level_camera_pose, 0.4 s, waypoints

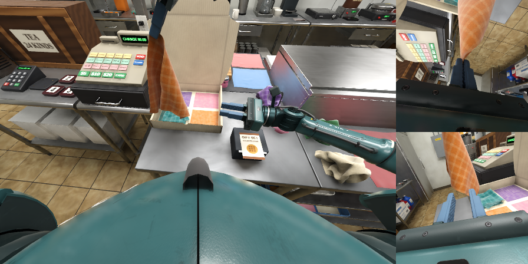R 89 309 340, -97 0 24, 24 1 97, 28. L -102 99 385, -53 84 14, -13 8 -99, 2. Base. Head 0 52. Camera 495, 0 79 62, 100 0 0
R522577335403500524524501597028 L475525346447584514487508401002 B500500500 E500500

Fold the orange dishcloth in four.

L476525345457590500510504401000 E499500
